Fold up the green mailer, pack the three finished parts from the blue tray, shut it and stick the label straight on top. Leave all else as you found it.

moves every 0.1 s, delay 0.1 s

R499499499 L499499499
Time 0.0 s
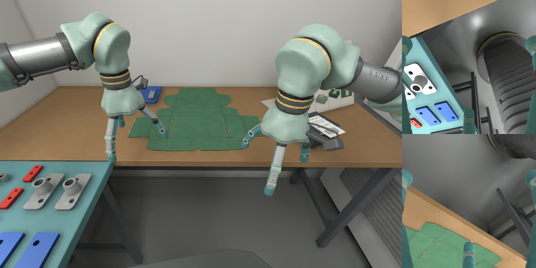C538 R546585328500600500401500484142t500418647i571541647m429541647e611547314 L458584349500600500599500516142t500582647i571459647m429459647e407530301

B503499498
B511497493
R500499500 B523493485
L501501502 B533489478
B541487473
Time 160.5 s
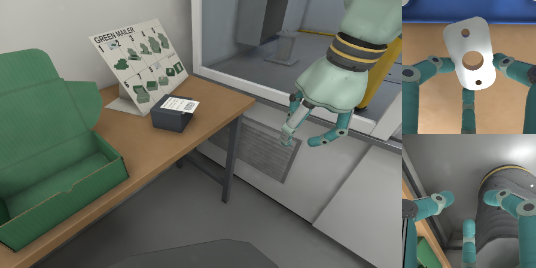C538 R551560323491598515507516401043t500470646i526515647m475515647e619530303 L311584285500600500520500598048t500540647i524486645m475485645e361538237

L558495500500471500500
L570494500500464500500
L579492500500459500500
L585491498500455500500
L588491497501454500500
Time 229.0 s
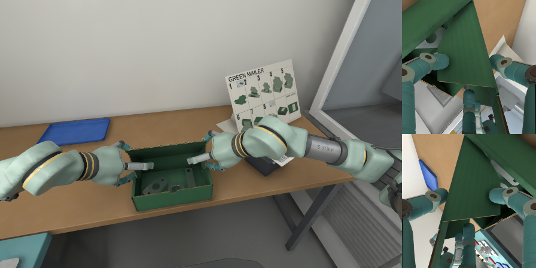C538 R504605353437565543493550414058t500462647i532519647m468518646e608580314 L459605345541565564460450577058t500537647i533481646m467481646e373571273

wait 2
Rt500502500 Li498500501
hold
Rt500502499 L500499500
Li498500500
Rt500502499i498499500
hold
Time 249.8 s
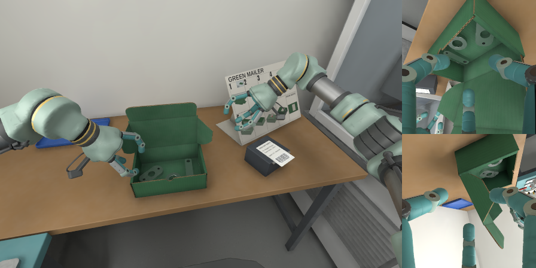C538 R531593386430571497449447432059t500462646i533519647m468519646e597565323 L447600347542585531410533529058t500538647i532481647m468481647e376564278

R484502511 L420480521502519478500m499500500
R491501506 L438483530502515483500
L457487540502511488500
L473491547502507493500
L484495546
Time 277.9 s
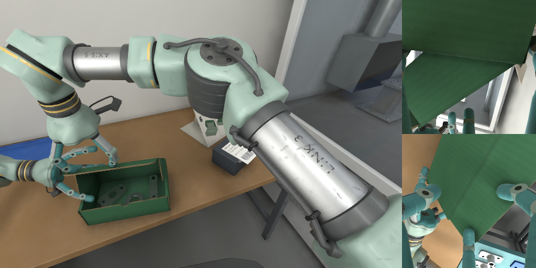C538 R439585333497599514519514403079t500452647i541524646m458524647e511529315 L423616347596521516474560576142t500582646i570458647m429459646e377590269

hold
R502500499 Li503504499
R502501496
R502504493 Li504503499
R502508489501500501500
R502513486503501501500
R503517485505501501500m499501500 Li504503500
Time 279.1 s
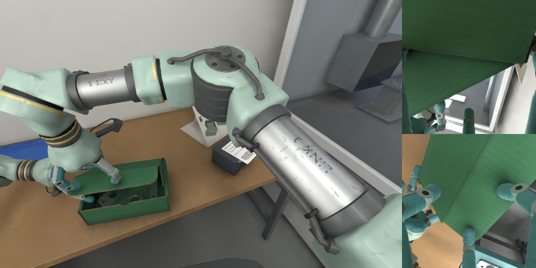C538 R440596327495596527518527405080t500452647i542524646m459524646e513533318 L423615348596521516474560576142t500582646i572459647m429459646e377589269

R500523506508500502500
R499521510497500500500
R499519515489500499500 Li502503499
R498516517487500498500
R498512515489500499500 Li501503499
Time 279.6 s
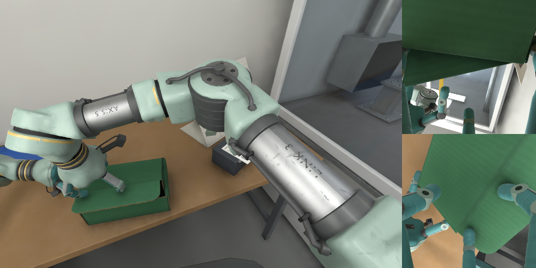C538 R439605330495595529518530406080t500452647i542525647m458524646e512540320 L423615348596521516474560575142t500582646i571459647m429459646e377589269

R498509512492500499500 Li502503500
R499505507i500499500
hold
hold
Ri499497500
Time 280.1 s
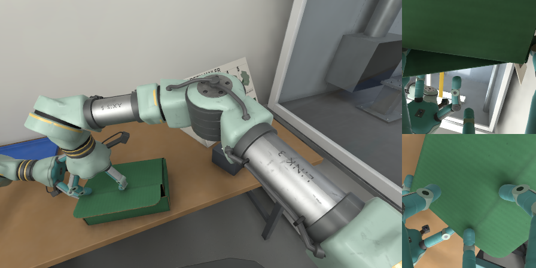C538 R439608334497598520518521404081t500452647i542527647m458524646e511543320 L423615348596521516474560575142t500582646i571459647m429459646e377589269

Ri499496500
hold
R502499500498499501500t500494500i504498500m495502500 L501499498501501500500
R505497500494499500500i505499500 L500497497501505500500
R509495500488499499500t500492500i509501500m493504500 L497497496501510500500i502502499
R514492499482499497500t500487500i517507500m487508500 L494497496501516500500
R518492494480499496500t500494500i510505500m493506500 L492498496501518500500
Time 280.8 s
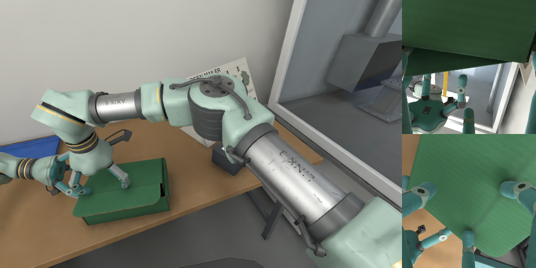C538 R440608334497599512519512403092t500445647i548525647m453526646e512543320 L422615347597521510479560577142t500582646i569460648m430459646e378589271

R520494486482499496500t500489500i511508500m487509500 L493497496501516500500i506501498
R519500478488499498500t500496500i503504500m494505500 L495496497502511501500i509502498
R517509472t500489500i507507500m489507499 Li510502497
R514519473500500500500t500483500i512508500m484510498 Li510502497
R509529478504500500500t500485500m484510497 L502498496501502501500
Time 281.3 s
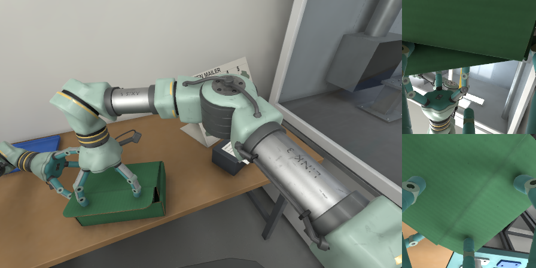C538 R448609325501600493520493402133t500427647i564537647m433539646e517545323 L419614346598520494493560580142t500582646i569459647m430459646e389583286

R505534486510500502500i509505499m492505499 Li509502497
R503534491517500503500t500497499i504503499m502499501 L502499497i509501497
R503530495523500505500t500500499m505497502 Li509501497
R503525498527500506500 Li510501497
R502521500526500507500t500501500
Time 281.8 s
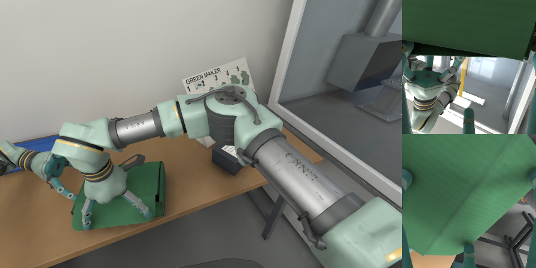C538 R449622322498599517519517403142t500417646i575543645m428542646e518550324 L419614346598520493493560579142t500582646i570460647m430459646e390583288

R500516503521500506500t500501501i497499501m501499501
R500510503514500505500i496498502 Li510500496
R500505503508500503500i494497503
Rt500502501i493496503
R500501502i492495504 Li510500495
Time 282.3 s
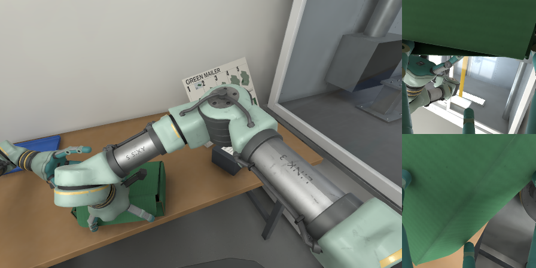C538 R449626324493593536518537409142t500417646i576544644m429541647e516550323 L419614346598520493493560579142t500582646i570460648m430459646e390583288

Rt500502501i492495504 Li510499495
Ri492494504
Ri492494504 Li510499495
Rt500503502i491494504
R500501498504502502500i491494504 Li511499496
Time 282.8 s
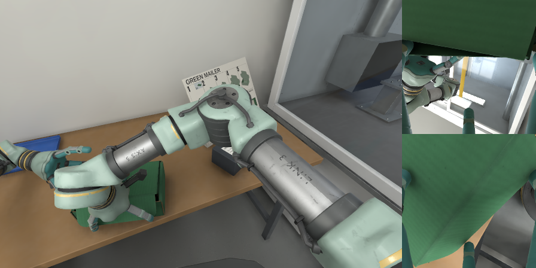C538 R449626324493593537518537409142t500417646i573543646m429541647e516550323 L419614346598520493493560580142t500582646i570460646m430459646e390583288

R499503494509505503500t500504502
R496506492515505503500t500504501i492494504
R492509491519504504500t500504501
R491507495517501503500
R492503500512500502500t500504501i498497501m500499500 L502500496501500500500
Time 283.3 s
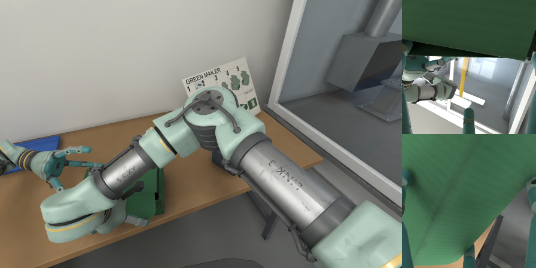C538 R447628321493585552512552416142t500417647i566539649m429542647e510549320 L419614346598520492493560579142t500582646i571459647m429459646e390583288

R495497505505500501500t500504501i500498500
R497492508499500500500i501499499
R498488510494500500500i502500499 L503499497499501501500
R498484511491500499500i503501499 L503498498497501502500
R499483511488501499500t500501500i504502498m499496500 L502496499496502506500
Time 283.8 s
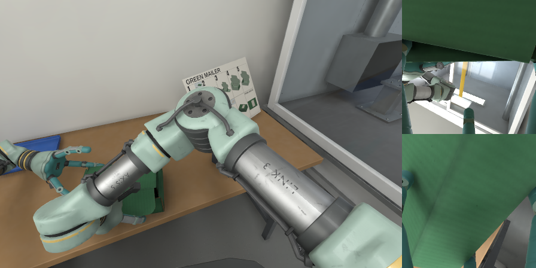C538 R445626324492583555512556418142t500420647i567538648m429543646e507548318 L419614346598520492494561579142t500582646i572459646m429459646e391583289

R500482511487501498500i504502498 L502495499495502510500i508499496
R501484510488501499500i503502499m500495501 L501496498496504511500i505498497
R501486508489501499500m501494502 L500496497497504509500i501499499
R501490505t500502501m501493502 L500497497498503506500t500496502i496501502
Rt500502501 Lt500495502i493501503
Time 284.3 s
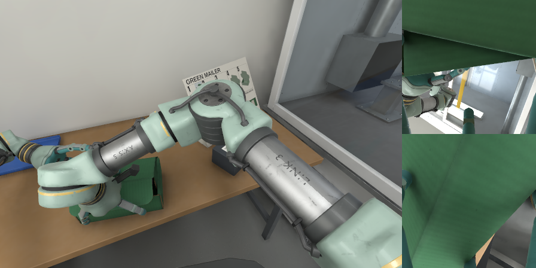C538 R444621326493591541514542410142t500418646i572541647m427544645e512546321 L418614347594531487490564576142t500585645i580458643m429459646e393579292

Rm502492502 Lt500494503i492501503
R502498502498502500500 Lt500494503
Rm502493503 Lt500493503
Rm502493503 Lt500492503i497501501
Rt500504502 Li498501502
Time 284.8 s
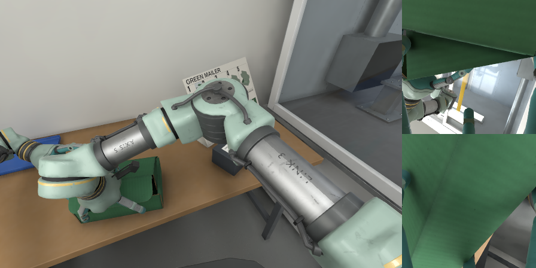C538 R444620326493592539514540409142t500417646i572541647m427542646e514546321 L418614347593533486489564576142t500585646i572458646m429459646e394577293

Lt500492503i498501502
Rt500505502m503492502 Lt500491503i498501502
R502498500 Li497501501
R503497497t500506502m503492502 Lt500491503
R503493493497501499500 Lt500491502
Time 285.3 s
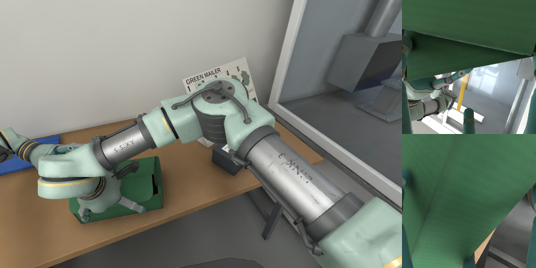C538 R445619326494592539514540409142t500416646i572541647m430540647e514546321 L418614347593533486489564576142t500583646i571459647m429459646e394577293

R503488490493499499500 Lt500491502
R503484488490498498500 Li499501500
R502482488488497498500t500506503m501496501 Lt500494502
R502485490490497498500t500505502m500498500
R501490494 Lt500497501i500501500
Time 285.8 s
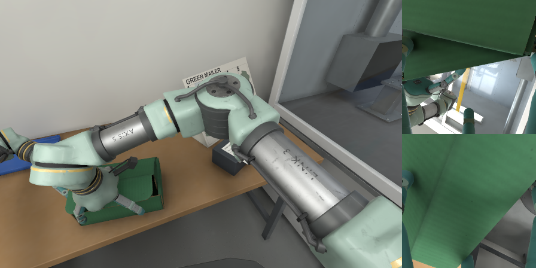C538 R445614321495596528518529406142t500421648i572541647m431536648e515543322 L418614347593533486489565576142t500577648i570459647m429459646e394577293

R501495497497499500500m499501500 Lt500499501
Rt500501500m499503499 Lt500501500
Rt500499500m499504499 Lt500501500
Rt500499499m499504499 Lt500502499
R502499498499500500500t500498499 Lt500504499i500500501
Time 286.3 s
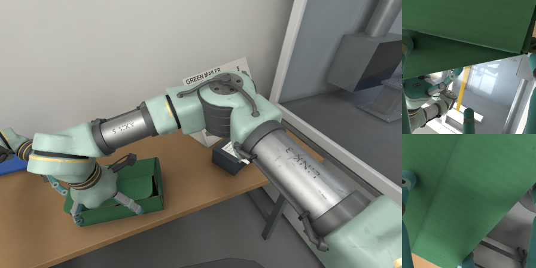C538 R445613321495596526519526405142t500421648i572541647m430539647e516543322 L418614347593533486489565576142t500578648i570460647m429459646e394577293

R502499495496499499500t500498499 Lt500504499
R503499493492499498500t500498499
R503502491485498497500t500498500
R503506492481498496500
R501512500483499497500 Li499500500
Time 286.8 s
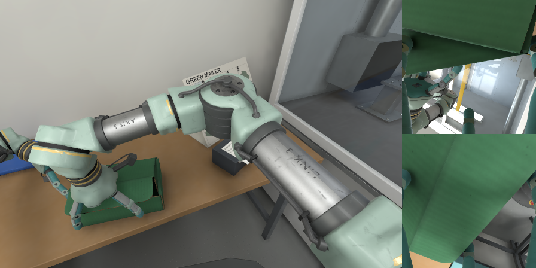C538 R446614318497599512521513403142t500416646i572541647m429541647e516546323 L418614347593533486489565576142t500582647i571459647m429459646e394577293

R498518509491499498500t500502501
R497521512503500501500t500503501
R498521511514500503500
R498519509521500505500t500502500e499509500
R499517508524500506500
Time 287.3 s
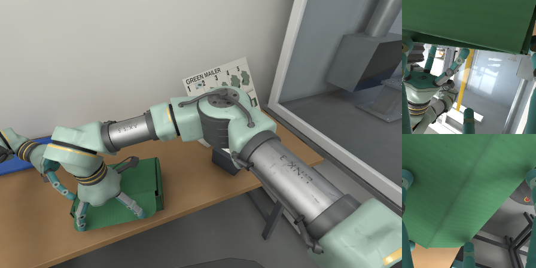C538 R445622322496598517522518404142t500419647i572541647m429541647e515550323 L418614347594532486489565576142t500582647i570459647m429459646e394577293

R498514509523500506500
R498510510521500505500i499500500 Li501500499
R498505511516500504500t500499500i499499500
R499501512512500503500
R499499511508500502500i498498501m501498501
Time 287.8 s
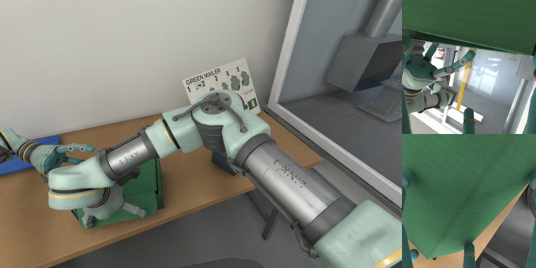C538 R443627327490591541520542412142t500419647i573543646m428543646e513552322 L418614347594532486489564576142t500583647i571459646m429459646e394578294

R500499509m501497501
Ri497497502 L504498496500500500500
Ri497496502m502495501 Lt500496501
R501498502m502494502
Lt500495501
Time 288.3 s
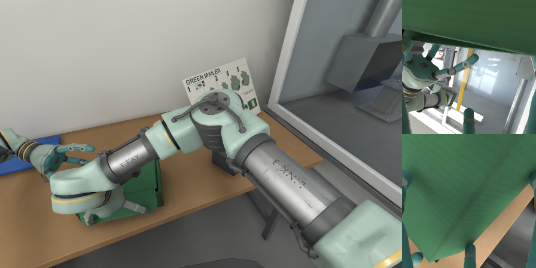C538 R443627329489588545520547414142t500418647i572543646m428544646e513551322 L418614347593533486489564576142t500585645i571459646m429459646e394578293

Ri496495502m502493502 Lt500494502
hold
R502501500503500501500i496495502m502492502 Lt500493502
R503505498506500501500 Lt500493503
R503509496511500502500i497496502m503493502 Lt500492503
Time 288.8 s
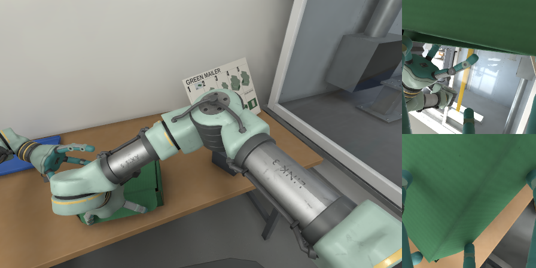C538 R443627329489587547520549415142t500418647i571540646m428541646e513551321 L418614347593533486489564576142t500584645i571459646m429459646e394578293

R503512496515500504500
R503510497515500504500 Lt500493503
R502505500511500503500i498499501m504498502
R502498503504501501500i498500501
R502494504498501499500m504500502
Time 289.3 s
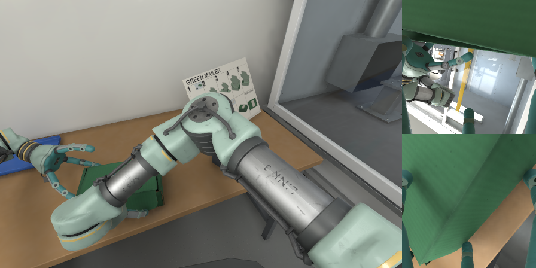C538 R444630328485579560518562424142t500418647i570539647m428538647e510552320 L418614347593533486489564576142t500582647i571459646m429459646e394578293

R501490506493501498500i499500501
R500486508489500497500m504499502
R499482510487500497500i499500500m503498501 Lt500495502
R499480511486500497500 L504497495
R499481510486501497500i500499500
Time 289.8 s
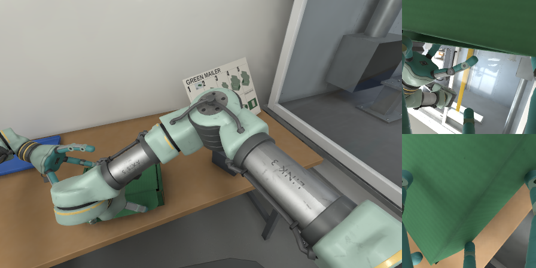C538 R443626330488586550521551417142t500418647i570541647m431542647e513550321 L418614347593533486489564576142t500581647i571459646m429459646e394578293

R500483509488501497500m501496501 Lt500496501
R500487506491500498500
Ri500498500m500495501
Ri500498500
Rm500494501
